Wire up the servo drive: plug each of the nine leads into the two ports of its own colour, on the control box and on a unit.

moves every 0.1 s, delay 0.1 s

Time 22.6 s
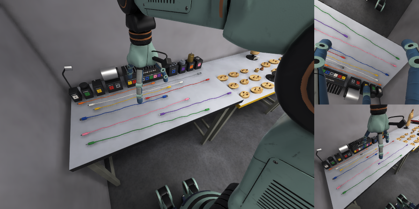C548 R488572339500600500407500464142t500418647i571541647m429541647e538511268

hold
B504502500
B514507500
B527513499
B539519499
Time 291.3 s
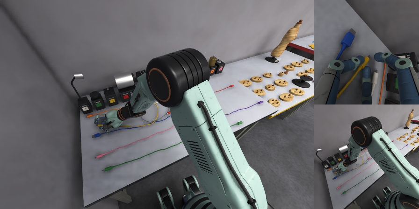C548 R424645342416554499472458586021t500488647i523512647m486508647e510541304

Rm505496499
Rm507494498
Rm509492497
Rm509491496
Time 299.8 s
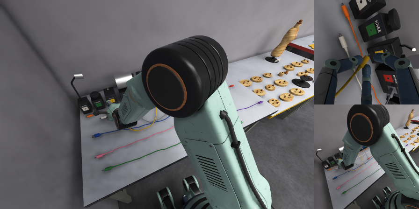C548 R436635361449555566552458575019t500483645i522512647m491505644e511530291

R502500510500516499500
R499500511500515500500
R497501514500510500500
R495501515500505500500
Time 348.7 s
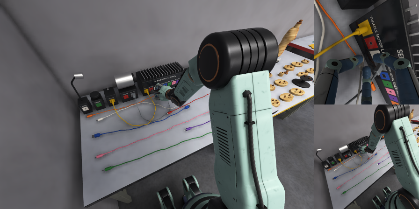C548 R501638400458554572556453568022t500483647i520511647m485508646e536532306

R500500501500501498500
R500499501500502495500
R499500501500502493500
R498500502500503491500
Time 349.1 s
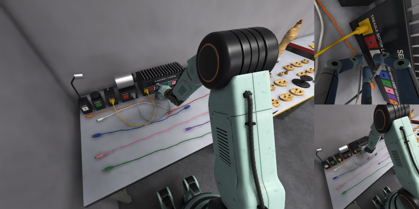C548 R501638400462557573555450567023t500483647i520511647m485508646e535531306

R498501503500504490500
R499502503500504489500
R500503504500503489500
R502503504500503490500
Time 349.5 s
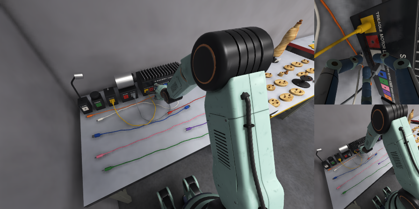C548 R501639401475561575550442564023t500483647i520511647m485508646e532531304

R503504504499502491500
R502507503499501494500
R502508503
R501508503
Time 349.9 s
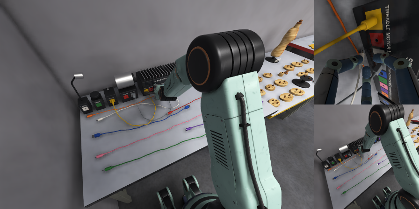C548 R502641403483564575545438564022t500483647i520511647m486508646e530532305

R500506502
R500505501m499500501
R500504500
hold
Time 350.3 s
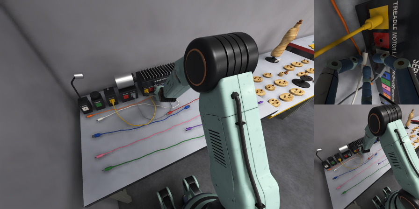C548 R502644404484564575545437564022t500483647i520511647m486508646e529534307

hold
hold
hold
R501501501499499501500
R502501502499498502500
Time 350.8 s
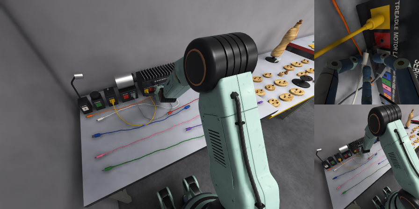C548 R502644403484564575545437564022t500483647i520511647m487508646e529534307

R503501502499498503500m497500501
R502501502498497505500
R502502502498496506500m498501501
R503502502497497507500
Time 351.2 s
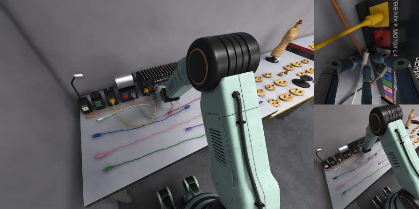C548 R503644404478565573546441566022t500483647i520511647m486508646e531534308

R502502501497498507500m499501500
R501502501498499506500m498501500
R500503501498499505500
R500502501498499504500m496501501
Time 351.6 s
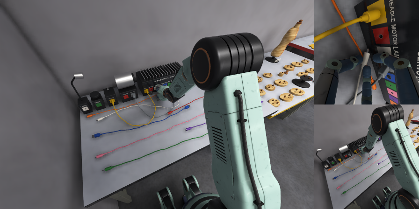C548 R504645404470565570549448570021t500483647i520511647m487508646e533535309

Rt500498500m495501501
Rt500497501m494501502
Rt500496501
Rt500495502m500500501
